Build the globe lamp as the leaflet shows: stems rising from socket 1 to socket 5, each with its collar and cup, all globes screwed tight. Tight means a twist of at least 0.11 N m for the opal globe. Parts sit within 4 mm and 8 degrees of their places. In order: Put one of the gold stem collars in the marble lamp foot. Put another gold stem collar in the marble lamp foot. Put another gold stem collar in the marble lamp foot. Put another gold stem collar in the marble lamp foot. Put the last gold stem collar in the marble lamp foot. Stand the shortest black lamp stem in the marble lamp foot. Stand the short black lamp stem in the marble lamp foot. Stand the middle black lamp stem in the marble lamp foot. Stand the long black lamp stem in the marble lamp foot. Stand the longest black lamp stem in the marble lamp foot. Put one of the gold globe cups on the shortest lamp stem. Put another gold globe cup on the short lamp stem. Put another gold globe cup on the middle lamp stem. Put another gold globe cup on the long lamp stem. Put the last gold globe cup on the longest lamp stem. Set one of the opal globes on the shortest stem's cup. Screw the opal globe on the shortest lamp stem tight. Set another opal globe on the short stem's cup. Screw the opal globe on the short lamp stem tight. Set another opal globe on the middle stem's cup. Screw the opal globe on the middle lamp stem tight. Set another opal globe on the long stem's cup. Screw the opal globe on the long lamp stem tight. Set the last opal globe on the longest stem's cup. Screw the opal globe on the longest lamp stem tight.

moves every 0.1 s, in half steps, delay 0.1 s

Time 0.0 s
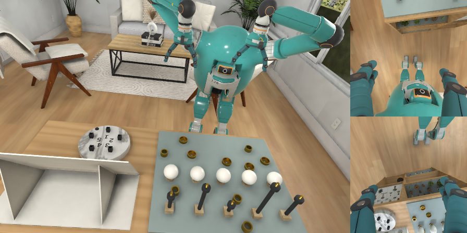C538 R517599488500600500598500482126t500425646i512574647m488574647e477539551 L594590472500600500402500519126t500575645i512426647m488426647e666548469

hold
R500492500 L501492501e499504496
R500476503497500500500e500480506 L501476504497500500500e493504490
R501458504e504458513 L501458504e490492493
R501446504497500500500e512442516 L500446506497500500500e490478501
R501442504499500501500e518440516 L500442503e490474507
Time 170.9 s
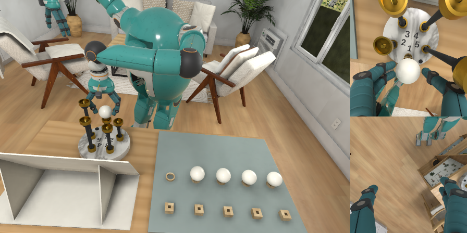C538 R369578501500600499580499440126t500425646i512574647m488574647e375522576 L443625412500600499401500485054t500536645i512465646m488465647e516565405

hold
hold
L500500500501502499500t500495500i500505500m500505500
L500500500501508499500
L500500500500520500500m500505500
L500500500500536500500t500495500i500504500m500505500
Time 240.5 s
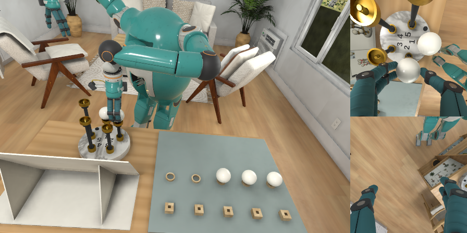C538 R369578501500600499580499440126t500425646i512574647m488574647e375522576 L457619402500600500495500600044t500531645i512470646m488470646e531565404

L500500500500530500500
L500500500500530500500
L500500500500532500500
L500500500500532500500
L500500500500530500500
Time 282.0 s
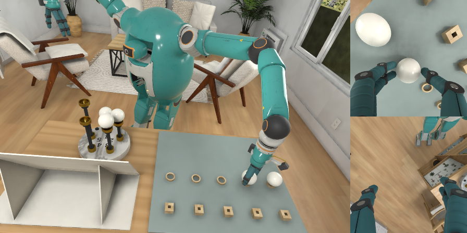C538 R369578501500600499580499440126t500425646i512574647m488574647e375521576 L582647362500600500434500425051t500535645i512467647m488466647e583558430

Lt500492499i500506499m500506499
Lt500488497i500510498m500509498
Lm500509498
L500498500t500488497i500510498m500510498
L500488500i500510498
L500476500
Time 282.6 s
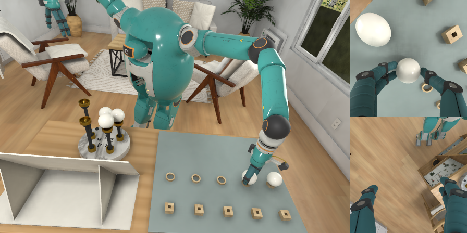C538 R369578501500600499580499440126t500425646i512574647m488574647e375521576 L582647362500600500434500425045t500531645i512470646m488470646e583558430

L496464501500494500500t500488497
L486452502501488499500
L462442506501478499500
L435438509500466500500
L413440513501458501500
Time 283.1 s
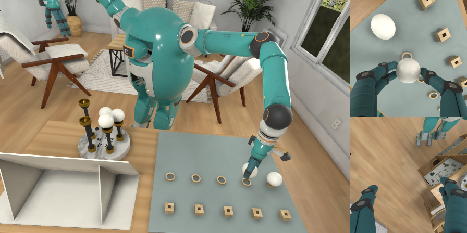C538 R369578501500600499580499440126t500425646i512574647m488574647e375521576 L578636362501600500442500419044t500531645i512470646m488470646e584553432

L402442515501456501500
L396444515500454500500
L395448517500452500500
L395450517501454501500
L393450515503454500500e475510471
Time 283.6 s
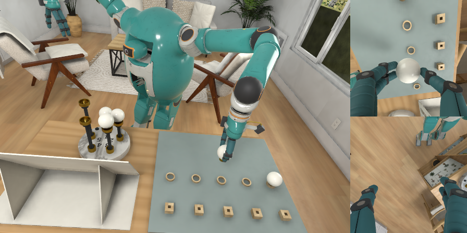C538 R369578501500600499580499440126t500425646i512574647m488574647e375521576 L551620366500600500481500402044t500531645i512470646m488470646e583550432

L392452517503452500500
L389454516500452500500
L391458518500454500500
L388460518501454501500
L389464516501452501500
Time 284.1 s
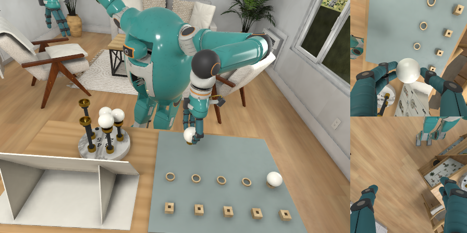C538 R369578501500600499580499440126t500425646i512574647m488574647e375521576 L524608370501600500520500402044t500531645i512470646m488470646e574553423

L389466516500452500500
L388468518500454500500
L386472519500454500500e413498463
L385476518501454499500
L385478518500454500500
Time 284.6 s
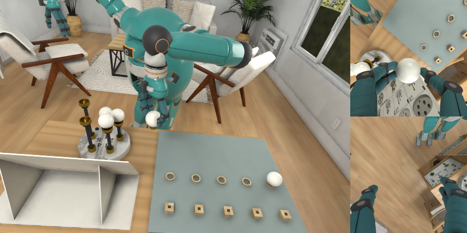C538 R369578501500600499580499440126t500425646i512574647m488574647e375521576 L490598375501600500564500423044t500531645i512470646m488470646e553556410

L385484518500454500500
L385482518501454501500e400484490
L383486519500452500500e397474498
L386490519499454501500e395480505
L393496518499458501500
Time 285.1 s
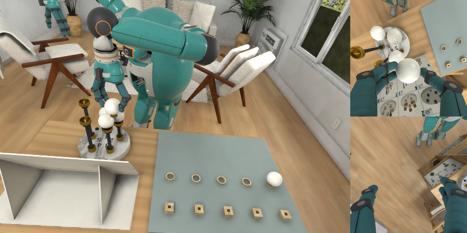C538 R369578501500600499580499440126t500425646i512574647m488574647e375521576 L461593380501600501589500454044t500531645i512470646m488470646e524552406

L405500516499462501500
L430518511500470500500
L459522506500480500500
L483514502
L496504501499498501500
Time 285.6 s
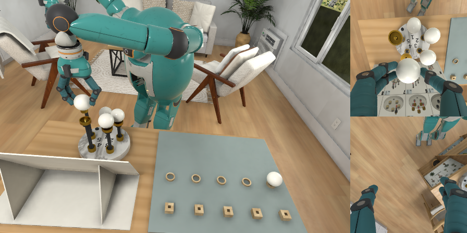C538 R369578501500600499580499440126t500425646i512574647m488574647e375521576 L436595384501600501599499488044t500531645i512470646m488470646e503552409

hold
hold
hold
L500504500
L500510500
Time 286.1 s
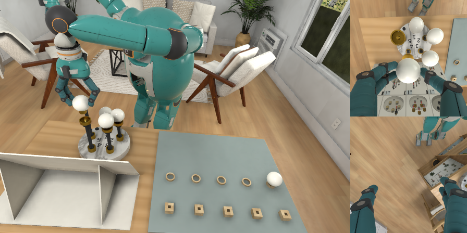C538 R369578501500600499580499440126t500425646i512574647m488574647e375521576 L435596384500600500599500490044t500531645i512470646m488470646e503552410

L501512499
L500512500
L500510500
L500510500
L500510500
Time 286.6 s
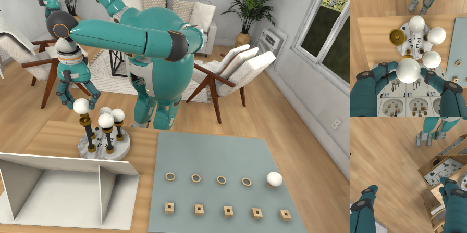C538 R369578501500600499580499440126t500425646i512574647m488574647e375521576 L435599384500600500599500490044t500531645i512470646m488470646e503554409

L500512500
L500512500
L500512500
L500510500
L500510500
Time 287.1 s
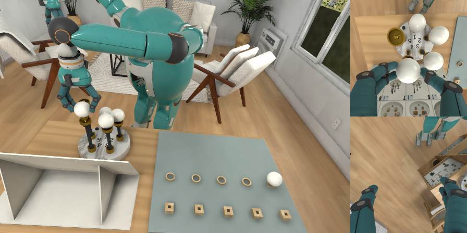C538 R369578501500600499580499440126t500425646i512574647m488574647e375521576 L435602384500600500599500490044t500531645i512470646m488470646e503556409

L500510500
L500510500
L500508500
L500500500
hold
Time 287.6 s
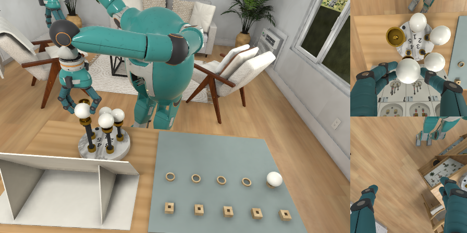C538 R369578501500600499580499440126t500425646i512574647m488574647e375521576 L435603384500600500599500490044t500531645i512470646m488470646e504556408

hold
hold
hold
hold
hold
L501504499
